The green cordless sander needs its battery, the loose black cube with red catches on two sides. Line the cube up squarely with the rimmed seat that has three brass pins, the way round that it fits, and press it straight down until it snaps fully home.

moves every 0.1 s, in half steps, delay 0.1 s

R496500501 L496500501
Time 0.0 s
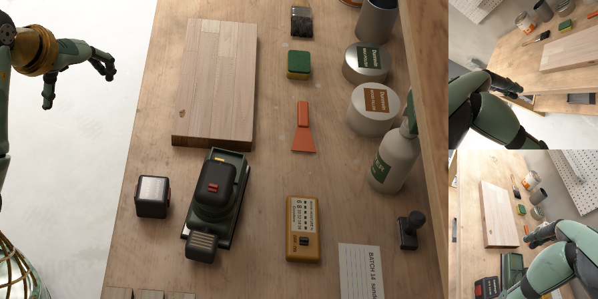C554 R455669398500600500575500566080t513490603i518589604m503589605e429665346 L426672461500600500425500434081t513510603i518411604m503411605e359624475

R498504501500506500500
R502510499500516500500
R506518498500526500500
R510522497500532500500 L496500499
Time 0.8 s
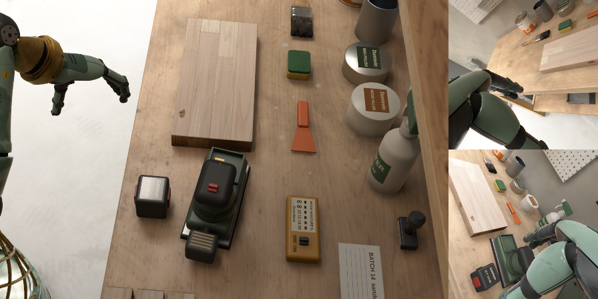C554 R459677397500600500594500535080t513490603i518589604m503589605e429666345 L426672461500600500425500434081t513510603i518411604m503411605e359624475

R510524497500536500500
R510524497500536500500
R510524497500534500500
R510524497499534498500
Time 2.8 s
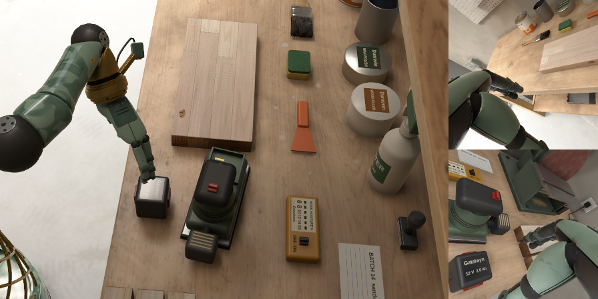C554 R475706394499600500551500414080t513490603i518589604m503589605e440657363 L426672461500600500425500434081t513510603i518411604m503411605e358624474

R508526498499536498500e510486537
R508524498499536498500e508484539
R508524498502534499500e508488539
R506526498502534499500
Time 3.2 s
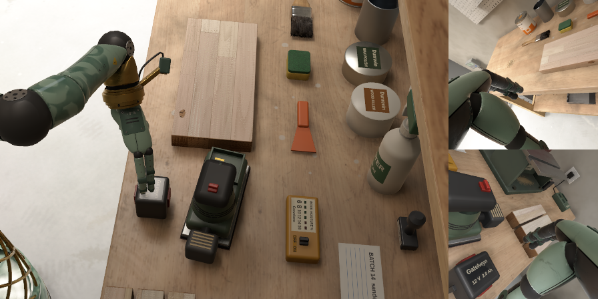C554 R477712394500600500524500403080t513490603i518589604m503589605e442654371 L426672461500600500425500434081t513510603i518411604m503411605e358624474

R505526497499536498500
R505526497499536498500
R506526498500526500500
R504526499500514500500
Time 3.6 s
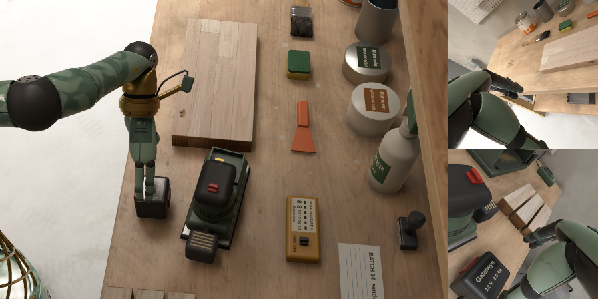C554 R480718393500600500498500400080t513490603i518589604m503589605e444655378 L426672461500600500425500434081t513510603i518411604m503411605e358624474

R502518499
R498506499
hold
hold
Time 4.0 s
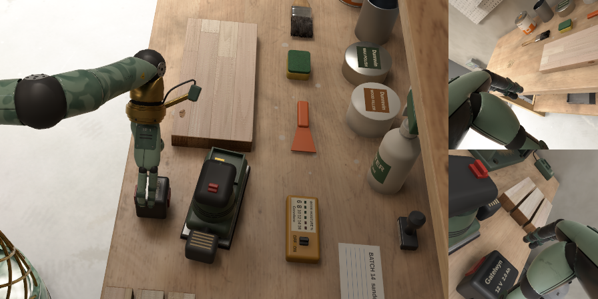C554 R481722393500600500494500400080t513490603i518589604m503589605e445657381 L426672461500600500425500434081t513510603i518411604m503411605e358624474

R496500499
hold
hold
R492498500
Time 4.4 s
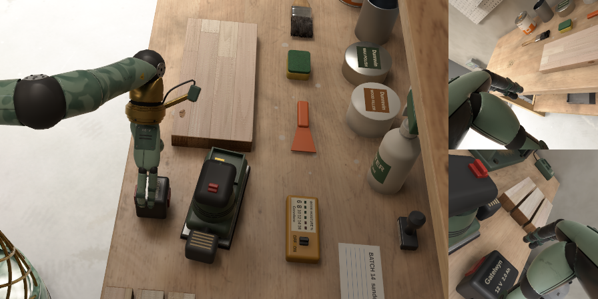C554 R481722393500600500494500400080t513490603i518589604m503589605e445657380 L426672461500600500425500434081t513510603i518411604m503411605e358624474

hold
hold
R496502499
R498520501
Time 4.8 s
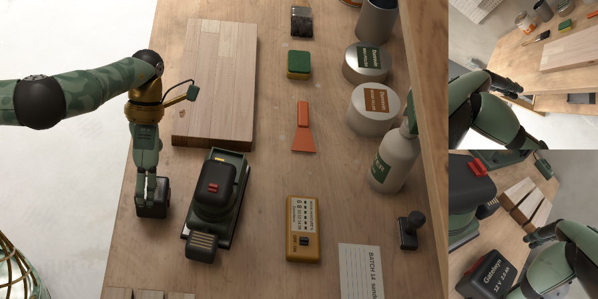C554 R480722393500600500494500400080t513490603i518589604m503589605e445657380 L426672461500600500425500434081t513510603i518411604m503411605e358624474

R499538504
R499544504
R499544502
R496534501
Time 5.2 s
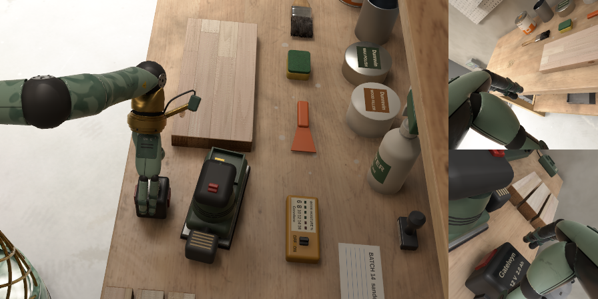C554 R481730394500600499494499400080t513490603i518589604m503589605e446661383 L426672461500600500425500434081t513510603i518411604m503411605e358624474

R493520498
R493508498
R496500499
hold
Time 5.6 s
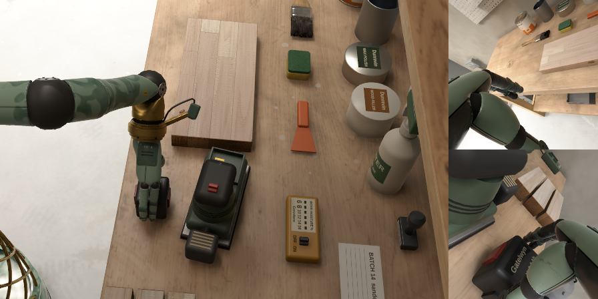C554 R481735394500600500494500400080t513490603i518589604m503589605e446663385 L426672461500600500425500434081t513510603i518411604m503411605e358624474

Rt500504501i500496501m500496500
Rm500495500
Rt500504501i500494501m500495500
Rt500506500i500495500m500495500
Rt500506500i500495500m500495500
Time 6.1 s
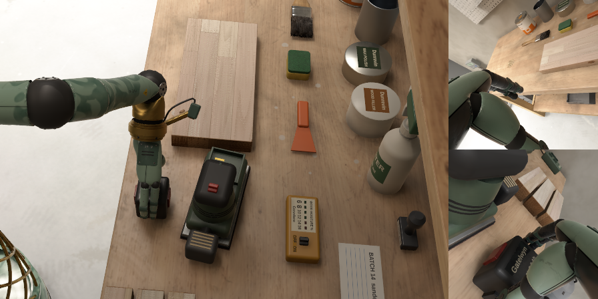C554 R481735394500600500494500400078t513494604i518584605m503585605e446663385 L426672461500600500425500434081t513510603i518411604m503411605e358624474

Ri500496500m500495500
Rt500505500i500496500m500495500
Rt500505500i500496500m500495500
Rt500505500i500496500m500495500
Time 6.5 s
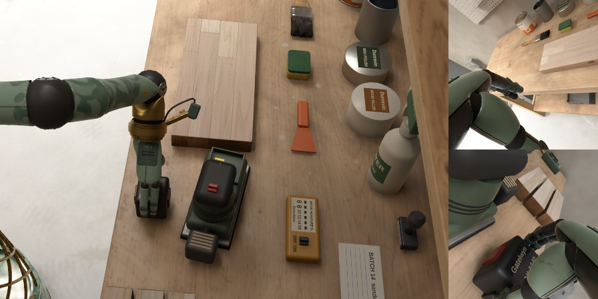C554 R481735394500600500494500400066t513500604i518578606m504579605e446663385 L426672461500600500425500434081t513510603i518411604m503411605e358624474

Rt500505500i500496500m500495500
Rt500505500i500496500m500495500
Rt500501500i500499500m500499500
Rt500514500i500493500m500496500
Rt501526497i500484499m500492499
Rt502535493i499479497m500489498
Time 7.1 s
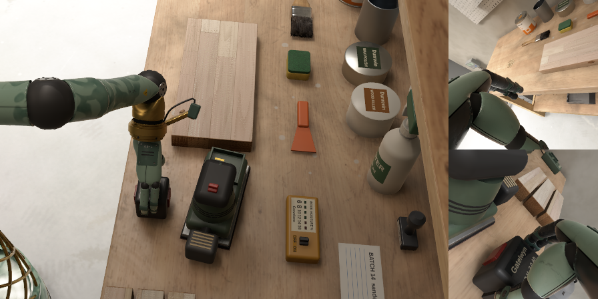C554 R481735394500600500494500400056t513505605i518573605m504574605e446663385 L426672461500600500425500434081t513510603i518411604m503411605e358624474

Rm500488498
Rt502534493i499477497m500487498
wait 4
R493496498
hold
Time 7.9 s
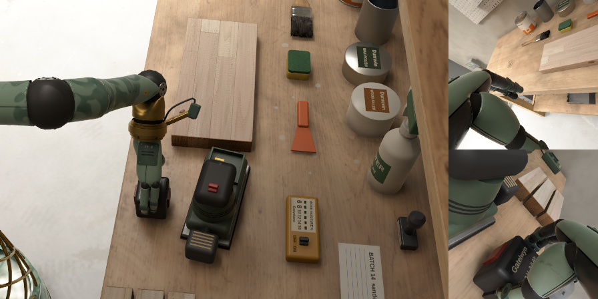C554 R481735394500600500494500400054t513507605i517573605m503573605e446663385 L426672461500600500425500434081t513510603i518411604m503411605e358624474

hold
hold
R496486499
R496476499500498500500
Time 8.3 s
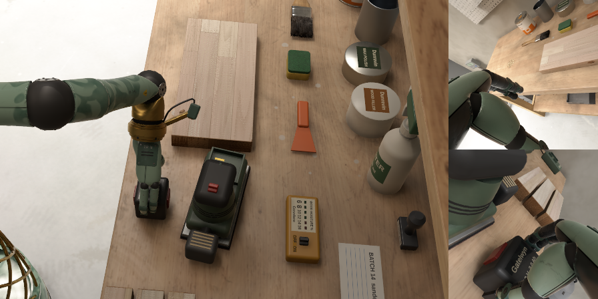C554 R481734394500600500494500400054t513507605i517573605m503573605e446663384 L426672461500600500425500434081t513510603i518411604m503411605e358624474

R494482500500480500500e499494488
R494490500500456500500e498494476
R496494499500432500500e495490464
R496496499500414500500
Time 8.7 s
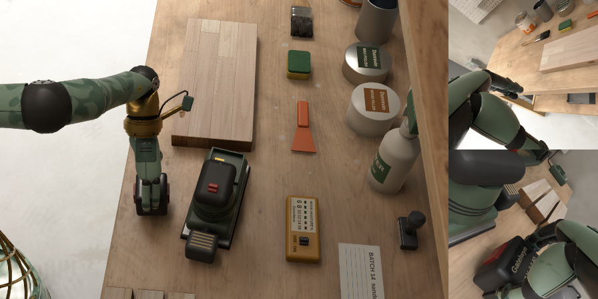C554 R481731394500600500511500401054t513507605i517573605m503573605e446660380 L426672461500600500425500434081t513510603i518411604m503411605e358624474

R496498499500406500500
R496498499500406500500
R496498499500406500500
R496498499500406500500e463534413
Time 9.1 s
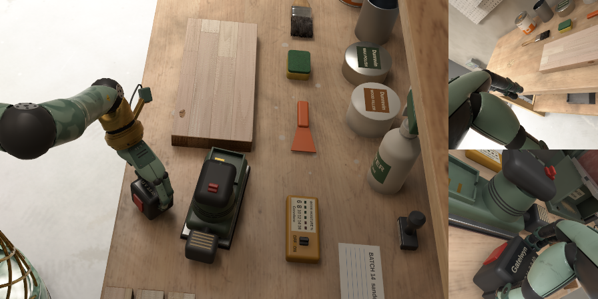C554 R481731394500600500573500431054t513507605i517573605m503573605e442658367 L426672461500600500425500434081t513510603i518411604m503411605e358624474

R496498499500406500500
R496498499500406500500
R496498501500406500500
R496498499500408500500
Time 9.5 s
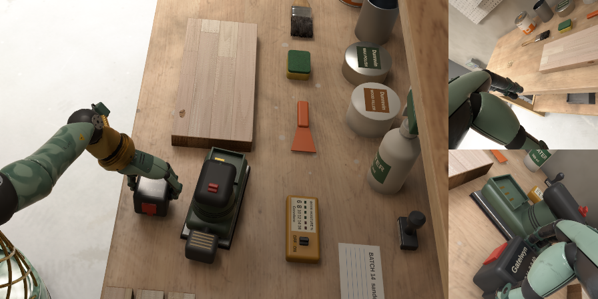C554 R481731394499600500600501497054t513507605i517573605m503573605e430671347 L426672461500600500425500434081t513510603i518411604m503411605e358624475

R498496499499428498500
R498498499499454498500
R496506499499478498500
R496512499
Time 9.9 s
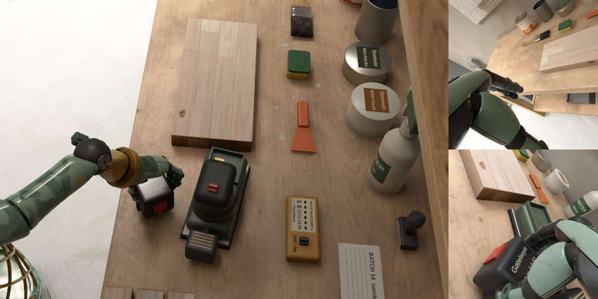C554 R481731394500600500587500549054t513506605i517573605m503573605e423680342 L426672461500600500425500434081t513510603i518411604m503411605e358624475

R496512499
R494508500
R494502500
hold
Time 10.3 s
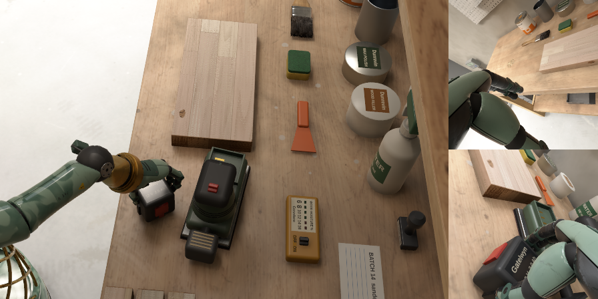C554 R481734394500600500586500552054t513507605i517573605m503573605e423680342 L426672461500600500425500434081t513510603i518411604m503411605e358624475

hold
R496500501500498500500t500518498i500489499m500493499
Rt501500500i500499500m500499500
Rt500499500i500502500m500502500
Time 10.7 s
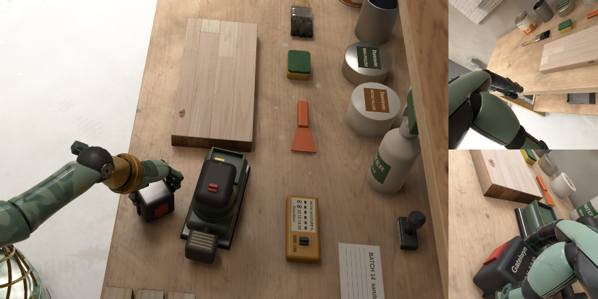C554 R481735394500600500585500552055t513506605i517573605m503573605e423680342 L426672461500600500425500434081t513510603i518411604m503411605e358624475

R496496499t500498500i500503500m500503500
R496482499t500497500i500504500m500504500
R496468499t500492500i500507500m500507500
R496454499t500486498i500512499m500513500
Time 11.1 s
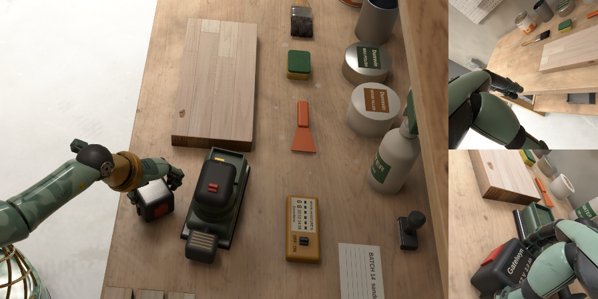C554 R481732394500600500585500552063t513502605i517577605m503577605e423680342 L426672461500600500425500434081t513510603i518411604m503411605e359624475

R494448502500506500500
R496466501498530501500i501506499
R496488501498556501500t500498500
R496498501500576500500
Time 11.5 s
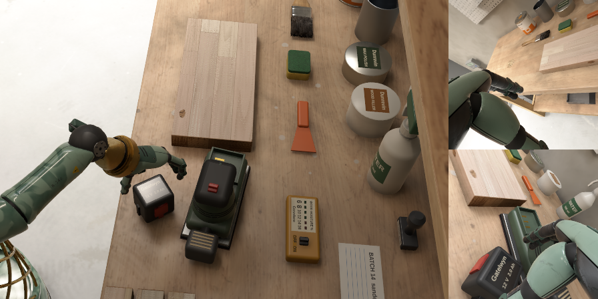C554 R481724394500600500593500538080t513489603i518589604m503589605e423679342 L426672461500600500425500434081t513510603i518411604m503411605e359624475

R496498501500590500500
R498498501500594500500
R498498501502594499500
R496498499501584498500
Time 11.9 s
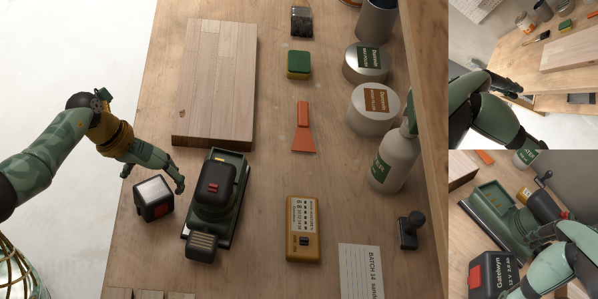C554 R481724394499600499596501472080t512489603i518589604m503589605e433667349 L426672461500600500425500434081t513510603i518411604m503411605e359624475

R494498502499570496500
R494496502491548490500
R494492502481528484500
R492492502478518481500
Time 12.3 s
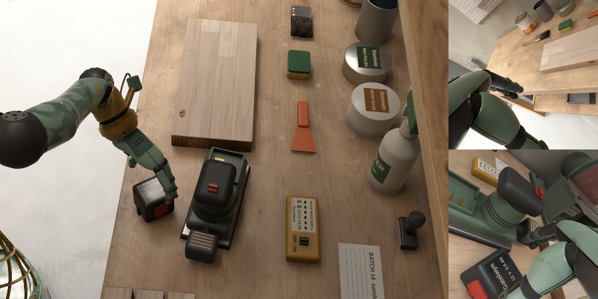C554 R481723394505600494573493432080t512490603i518589604m503589605e441657364 L426672461500600500425500434081t513510603i518411604m503411605e358624474

R493492504478516479500e516502554
R493492504476518481500e515508556
R495494503476518481500e512508561
R494494502476518479500
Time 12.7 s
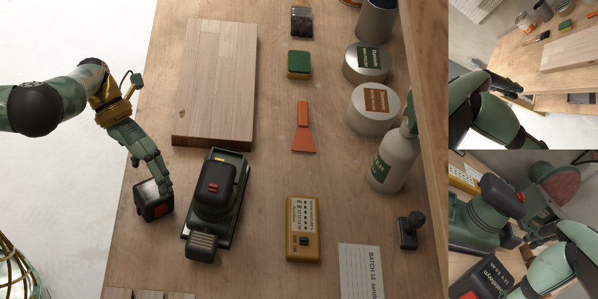C554 R480722394517595475560470426080t512490603i518589604m503589605e444656376 L426672461500600500425500434081t513510603i518411604m503411605e359624474

R492494502478516481500e504506563
R492496502484512486500e500502556
R494498502489508490500
R494500500495504495500
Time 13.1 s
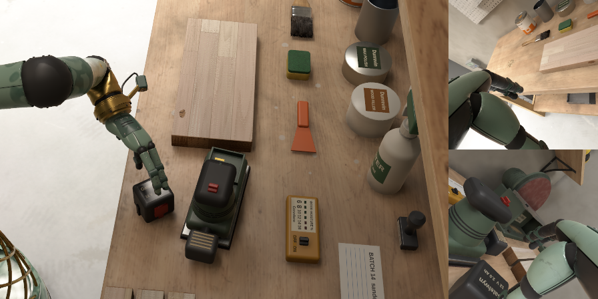C554 R480721394525588459547452426080t512490603i518589604m503589605e445657389 L426672461500600500425500434081t513510603i518411604m503411605e359624474

R496500499
hold
hold
hold
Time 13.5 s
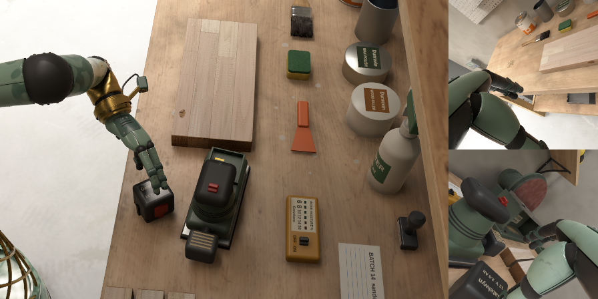C554 R480721394526587457545450426080t512490603i518589604m503589605e445658391 L426672461500600500425500434081t513510603i518411604m503411605e359624474

hold
hold
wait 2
R498516501
R500536500
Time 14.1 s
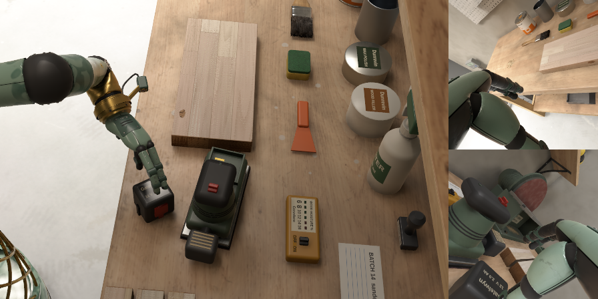C554 R480721394526587457546450426080t512490603i518589604m503589605e445658391 L426672461500600500425500434081t513510603i518411604m503411605e359624474

R500544500
R500548500500498500500
R498546501
R498538499
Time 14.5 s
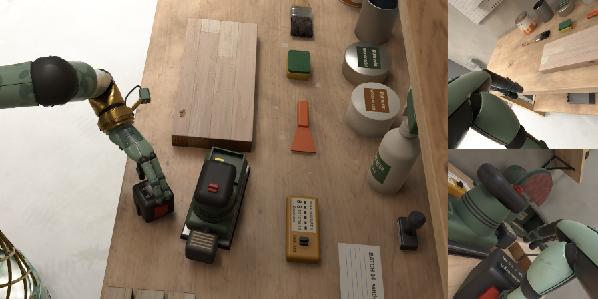C554 R481730394526587457546450427080t512490603i518589604m503589605e446664395 L426672461500600500425500434081t513510603i518411604m503411605e359624474

R498528499
R496518499
hold
hold
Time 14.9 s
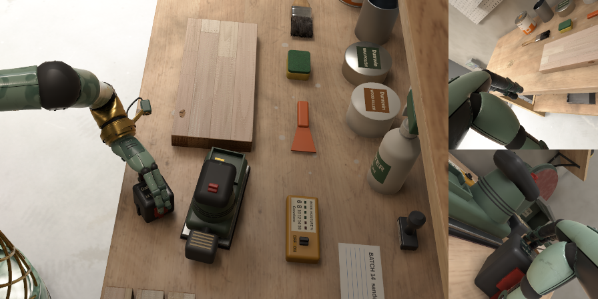C554 R481737394526587457546450427080t512490603i518589604m503589605e446669398 L426672461500600500425500434081t513510603i518411604m503411605e358624474

Rt500504501i500493501m500496500
Ri500492501m500495500
Rt500504501i500493501m500495500
Rt500506500i499500500m500495500
Rt500506500i500501500m500495500
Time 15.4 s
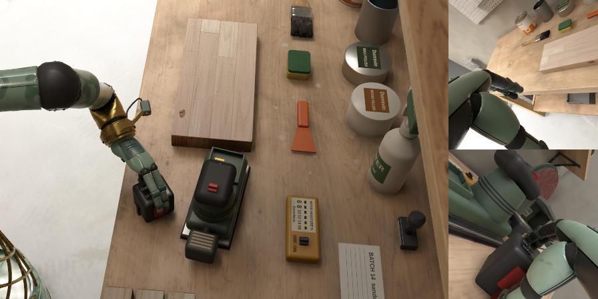C554 R481737394526587457546450427076t513494604i518582605m503584605e446669397 L426672461500600500425500434081t513510603i518411604m503411605e359624474

R496500501t500505500m500495500
Rt500505500m500495500
Rt500505500m501500500
Rt500505500
Rt500506500i500494501m500497500
Rt501519500i499485502m500491500
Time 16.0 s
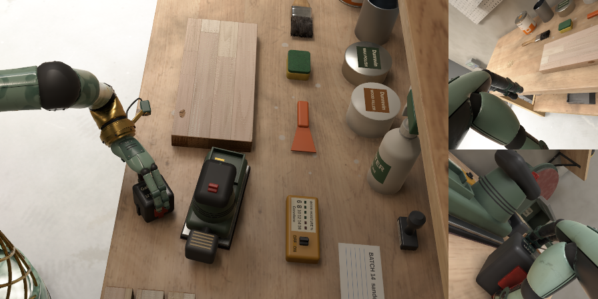C554 R481738394526587457546450427067t513502604i518583605m504581605e445669398 L426672461500600500425500434081t513510603i518411604m503411605e359624474

Rt502531497i499477501m500487499
Rt502534495i499477500m500487499
Rt502535494i500477500m500488499
hold
hold
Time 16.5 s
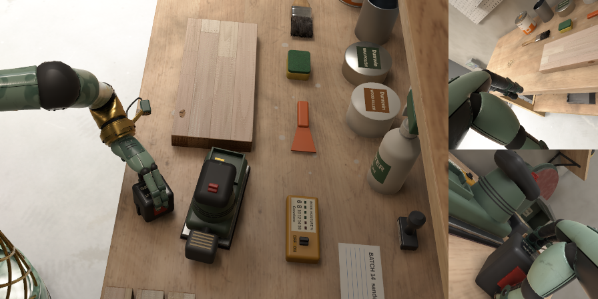C554 R481737394526587458546450427061t513504605i518578605m503576605e446669398 L426672461500600500425500434081t513510603i518411604m503411605e359624474

R498480499
R498458501499498498500
R501442510499492498500e501468487
R506436521500486500500e499466488
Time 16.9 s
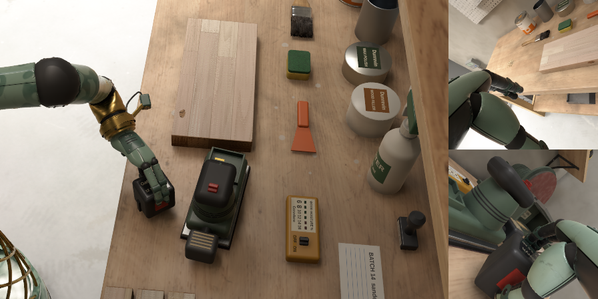C554 R481732395527587458547450427060t512504605i518577606m504575605e446665396 L426672461500600500425500434081t513510603i518411604m503411605e359624474

R511448532500478500500
R516464539498470499500
R522478544498466499500
R524488545500464500500
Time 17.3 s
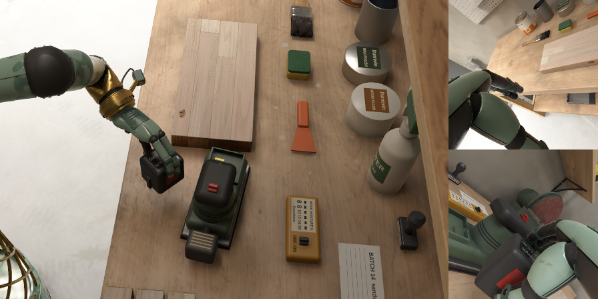C554 R485722403535587464560450438060t512504605i518577606m504575605e445658395 L426672461500600500425500434081t513510603i518411604m503411605e358624474

R529490540500464500500
R535490532502466499500
R541494522502466499500
R546496511499464498500
